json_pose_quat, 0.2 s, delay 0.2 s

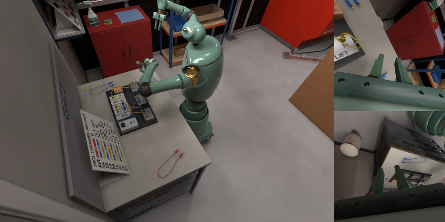R 451 -373 1154, 15 41 -90, -94 33 -1, 26. L 496 33 1029, 63 -47 -62, -17 -86 48, 28. Base. Camera 47 1158 2020, 12 -59 -80, -98 -20 0
{"right": {"position": [0.451, -0.373, 1.154], "rotation": [0.185, -0.564, 0.795, 0.125], "gripper": 0.026}, "left": {"position": [0.496, 0.033, 1.029], "rotation": [0.264, 0.900, 0.008, 0.345], "gripper": 0.028}, "base": [0.000, 0.000, 0.000]}

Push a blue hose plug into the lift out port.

{"left": {"position": [0.482, -0.023, 0.970], "rotation": [0.182, 0.873, -0.198, 0.408]}}
